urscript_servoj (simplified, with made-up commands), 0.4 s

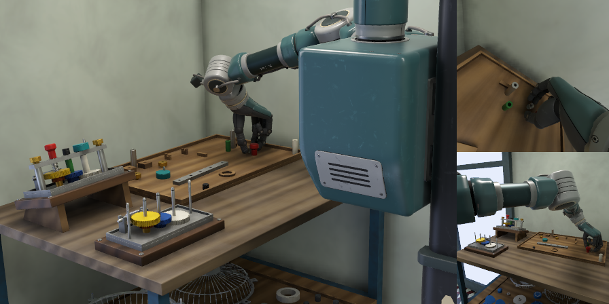R joints 95 40 -121 53 -107 83 -67, 647 -452 25, 0 -2 -100, -8 -100 2, 22, tips 15 28 124, 23 65 125, 6 65 126, -10 40 66, -21 39 60. Torso joints 623. Camera -471 956 518, 62 -74 -27, -77 -64 -3
servoj([1.6633, 0.6924, -2.1080, 0.9328, -1.8698, 1.4508, -1.1736])
rq_move(196)
set_thumb([0.015, 0.028, 0.124])
set_index([0.023, 0.065, 0.125])
set_middle([0.006, 0.065, 0.126])
set_ring([-0.010, 0.040, 0.066])
set_little([-0.021, 0.039, 0.060])
set_torso([0.623])

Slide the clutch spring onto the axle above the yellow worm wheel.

servoj([1.6638, 0.6957, -2.1086, 0.9376, -1.8712, 1.4501, -1.1710])
rq_move(203)
set_thumb([0.015, 0.031, 0.124])
set_index([0.023, 0.063, 0.125])
set_middle([0.006, 0.062, 0.125])
